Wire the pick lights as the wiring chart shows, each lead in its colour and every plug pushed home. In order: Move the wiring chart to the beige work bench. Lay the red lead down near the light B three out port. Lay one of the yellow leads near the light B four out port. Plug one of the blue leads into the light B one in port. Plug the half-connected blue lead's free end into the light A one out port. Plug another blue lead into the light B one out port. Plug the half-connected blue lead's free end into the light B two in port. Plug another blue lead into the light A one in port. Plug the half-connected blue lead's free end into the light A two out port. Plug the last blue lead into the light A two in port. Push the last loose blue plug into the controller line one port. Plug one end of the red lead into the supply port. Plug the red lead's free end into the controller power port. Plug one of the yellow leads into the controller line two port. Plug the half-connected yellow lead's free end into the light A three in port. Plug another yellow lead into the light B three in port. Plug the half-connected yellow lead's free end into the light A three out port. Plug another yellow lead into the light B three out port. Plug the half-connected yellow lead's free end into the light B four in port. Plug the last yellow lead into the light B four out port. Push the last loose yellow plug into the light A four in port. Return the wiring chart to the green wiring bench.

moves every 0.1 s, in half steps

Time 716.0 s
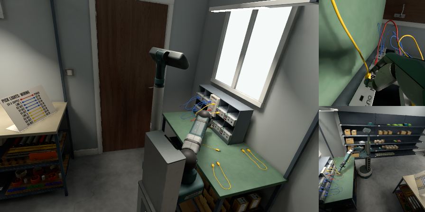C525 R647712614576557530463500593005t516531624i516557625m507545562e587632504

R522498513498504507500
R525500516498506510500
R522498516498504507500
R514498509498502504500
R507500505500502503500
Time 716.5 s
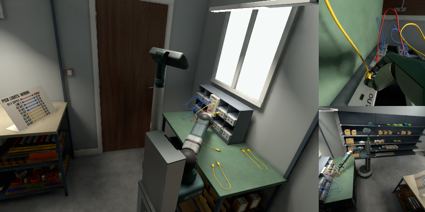C525 R653712617574562526467500594005t516531624i516557625m507545562e590639506

hold
hold
hold
R506500500
R510502502
R510502505
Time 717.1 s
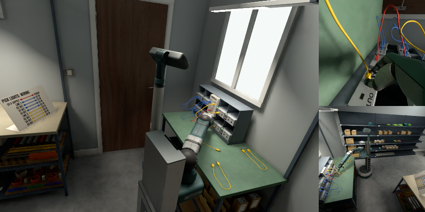C525 R654713618574562526467499595005t516531624i516557625m507545562e590641506

R505502506
R504500504
hold
R503500500t499509498i501492498
R504500499
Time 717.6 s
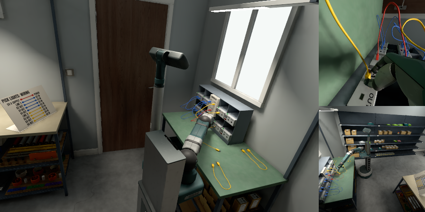C525 R655713619574562526468500595005t516531624i516557625m507545562e591643506

R504498499500500500500
R503496503t501510497i502489496
R501498504t501512496i502487495
R500502506t501514495i503485494
R501504504t501517495i503484494
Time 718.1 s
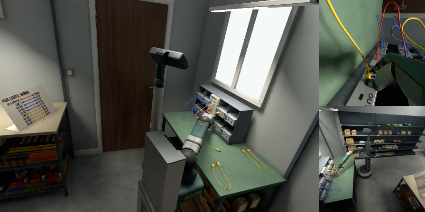C525 R655712619574562526468500595005t516531624i516557625m507545562e591644506

R503506500t501519494i503483493
R504504499t501520493i503482492
R504500499
R504498499
R504498502
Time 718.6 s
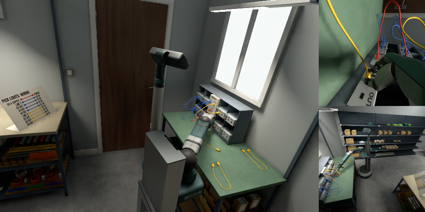C525 R655713619574562526468500595004t517532623i519557625m507545562e591644506

R505500503
hold
R505500503
R505500503500500500500
R504502502
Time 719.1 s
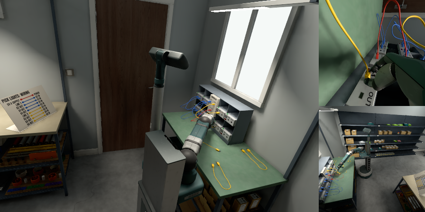C525 R656712619574562525468500595004t517532624i519557625m507545562e591645506

hold
hold
R503502503t501523491i502477489m500500501
R504500504t503534484i504467481
R507498505t503535483i506466480
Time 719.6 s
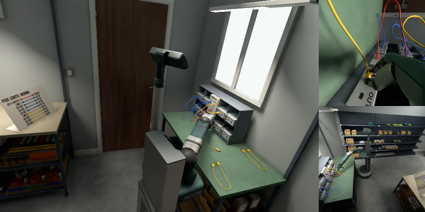C525 R656713619574562525468500595003t517532623i516557625m507545563e591645506

R510496502t503536482i507465480
R511498501503502500500
R513500499
R513504499t502535483i507464479
R514506501
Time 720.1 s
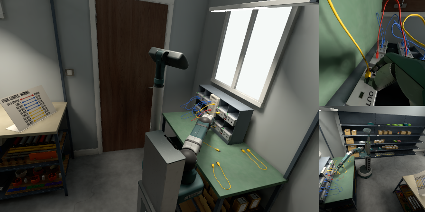C525 R657713619574562525469499595002t518534623i516557625m507545563e591645506

R514506504
R514506507
R512502508
R514500509500500500500
R517498507
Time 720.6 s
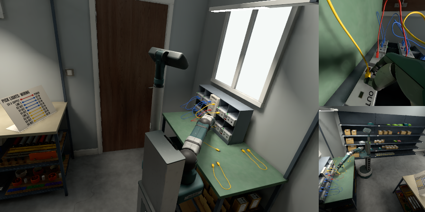C525 R658712620574562525469499595003t518533623i517557625m507545563e592648507

R518498505
R521500506501502499500
R521502506
hold
R518504505
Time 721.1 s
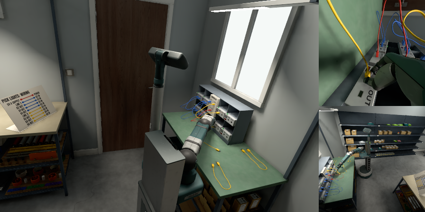C525 R658712620574562524469500595003t520533623i517556625m507545563e592649507

hold
hold
R510502502
R501500502502500499500
R497500500
